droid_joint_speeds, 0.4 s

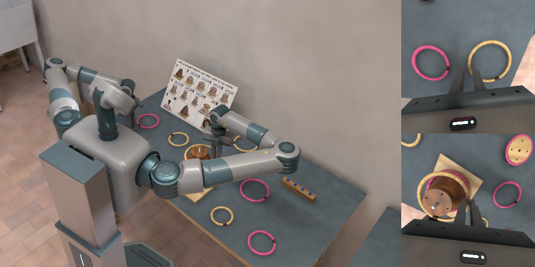R joints 96 48 -95 129 -87 87 -113, 468 -211 151, 0 0 -100, 24 -97 0, 12. L joints 92 60 -108 121 -98 75 -21, 498 329 43, 0 0 -100, -99 -14 0, 22. Torso joints 680. Base. Camera -625 -791 1410, 64 39 -67, 55 -83 4

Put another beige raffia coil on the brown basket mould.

[-0.09, -0.01, -0.03, 0.01, -0.11, -0.04, 0.02, 1.00, 0.00, 0.00, 0.00, 0.00, 0.00, 0.00, 0.00, 0.83, 0.000, 0.000, 0.000, 0.000]
